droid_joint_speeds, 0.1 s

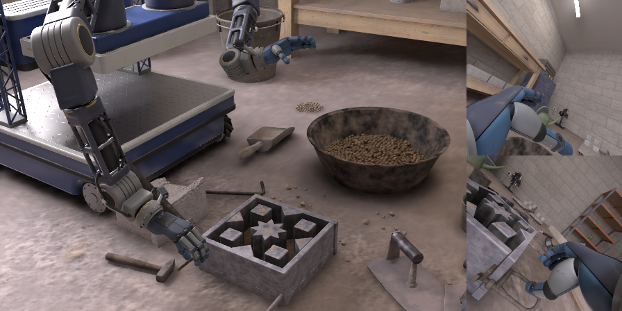R joints 53 100 14 81 -54 -52 -1, 668 -358 84, 42 13 -90, 91 -6 42, 41, tips 13 12 104, 18 66 105, 3 66 105, -10 67 102. L joints 88 108 26 126 -77 -94 13, 547 271 347, 96 -29 4, -25 -88 -41, 81, tips 13 10 103, 18 -89 104, 3 -89 105, -11 -90 102. Torso joints 79. Camera 1356 -1100 830, -54 71 -45, 80 59 -4

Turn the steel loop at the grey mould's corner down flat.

[-0.08, 0.15, 0.02, -0.29, -0.04, 0.08, 0.12, 0.51, 0.000, 0.000, 0.000, 0.000, 0.000, 0.000, 0.000, 0.000, 0.000, 0.000, 0.000, 0.000, 0.00, 0.00, 0.00, 0.00, 0.00, 0.00, 0.00, 0.00, 0.000, 0.000, 0.000, 0.000, 0.000, 0.000, 0.000, 0.000, 0.000, 0.000, 0.000, 0.000, 0.000]
